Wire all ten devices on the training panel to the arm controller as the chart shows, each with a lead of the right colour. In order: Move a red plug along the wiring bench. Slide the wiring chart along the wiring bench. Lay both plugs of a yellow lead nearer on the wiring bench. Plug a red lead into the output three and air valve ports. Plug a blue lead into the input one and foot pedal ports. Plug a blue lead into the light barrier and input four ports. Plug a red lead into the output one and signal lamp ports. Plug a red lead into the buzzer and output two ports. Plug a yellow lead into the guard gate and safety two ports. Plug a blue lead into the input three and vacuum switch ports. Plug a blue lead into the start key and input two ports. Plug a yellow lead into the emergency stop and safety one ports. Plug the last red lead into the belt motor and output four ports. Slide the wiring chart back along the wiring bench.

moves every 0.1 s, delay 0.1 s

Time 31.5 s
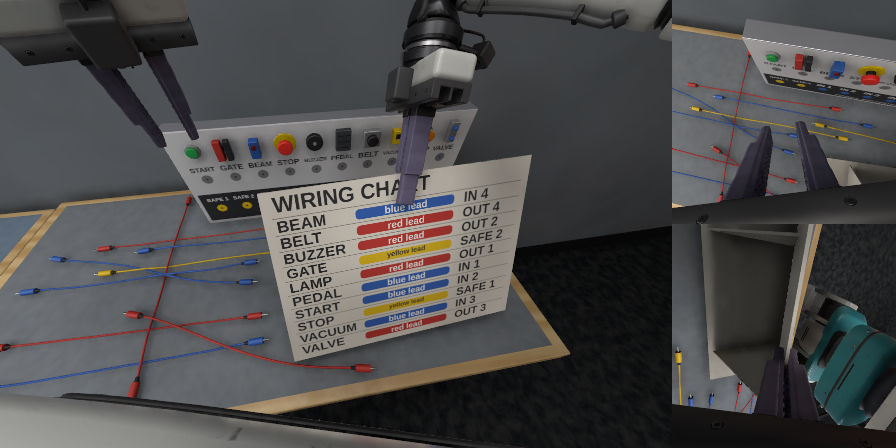C549 R525560316491585448519450415003e575501290 L445540328482592534588500548030e390487272 E506549

R519499498499511499500
R526499498500515500500
R530499498499517500500e537496482
R531499498499518500500e535496481
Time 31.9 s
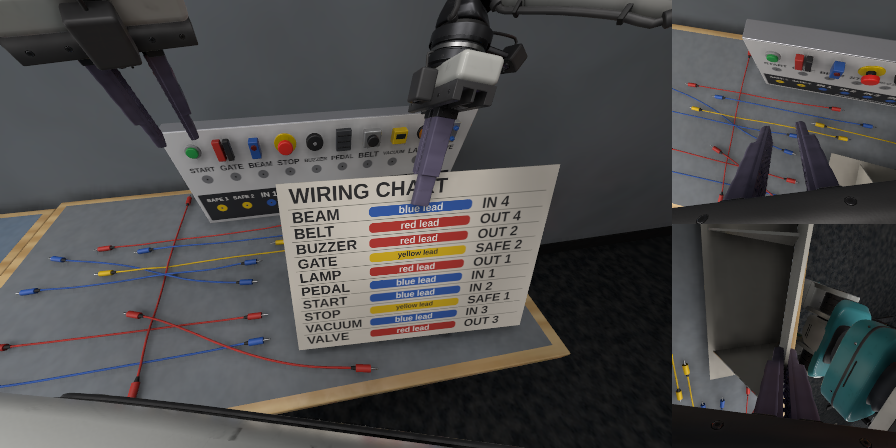C549 R532560315484585450506450413003e585500287 L445540328482592534588500548030e390487272 E506550

R531499498499518500500e534498480
R530499498499518500500e532499479
R530499497499518499500
R529499497499517499500
